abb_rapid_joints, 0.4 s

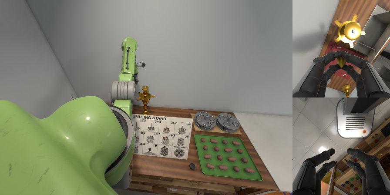R joints -10 -54 23 115 148 103 68, 192 -176 808, 0 0 -100, 0 100 0, 29, tips 18 -23 147, 18 23 146, -18 23 146, -18 -23 147. L joints 51 46 59 10 64 -151 81, 449 635 1185, 3 -1 -100, -37 -93 0, 0, tips 19 5 145, 18 -5 146, -18 -4 146, -18 5 145. Torso joints 798. Base. Head 50 42. Camera 86 67 1652, 48 57 -67, 77 -64 0
T_ROB_R: MoveAbsJ [-10.1,-53.5,23.4,115.2,148.0,102.8,68.0], vmax, fine, tool0;
T_ROB_R: g_MoveTo 29.4;
T_ROB_R: Set_thumb [18.4,-22.8,146.6];
T_ROB_R: Set_index [18.4,22.6,146.3];
T_ROB_R: Set_middle [-18.4,22.6,146.3];
T_ROB_R: Set_ring [-18.4,-22.6,146.6];
T_ROB_L: MoveAbsJ [50.5,45.9,58.5,10.1,64.5,-151.0,81.0], vmax, fine, tool0;
T_ROB_L: g_MoveTo 0.0;
T_ROB_L: Set_thumb [18.8,4.6,145.3];
T_ROB_L: Set_index [18.4,-4.6,145.7];
T_ROB_L: Set_middle [-18.4,-4.3,146.1];
T_ROB_L: Set_ring [-18.4,5.0,144.9];
Set_torso [798.3];
Set_base [0.0,0.0,0.0];
Set_head [49.9,42.0];

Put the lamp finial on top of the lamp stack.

T_ROB_R: MoveAbsJ [-10.5,-53.5,23.4,115.3,148.0,102.8,68.4], vmax, fine, tool0;
T_ROB_R: Set_thumb [18.4,-23.0,146.6];
T_ROB_R: Set_index [18.4,22.8,146.3];
T_ROB_R: Set_middle [-18.4,22.8,146.3];
T_ROB_R: Set_ring [-18.4,-22.7,146.5];
T_ROB_L: MoveAbsJ [45.3,48.7,60.4,6.7,66.9,-155.7,74.9], vmax, fine, tool0;
T_ROB_L: Set_thumb [17.9,-22.3,126.7];
T_ROB_L: Set_index [18.4,36.0,114.6];
T_ROB_L: Set_middle [-18.4,35.3,114.7];
T_ROB_L: Set_ring [-18.4,-33.6,115.8];
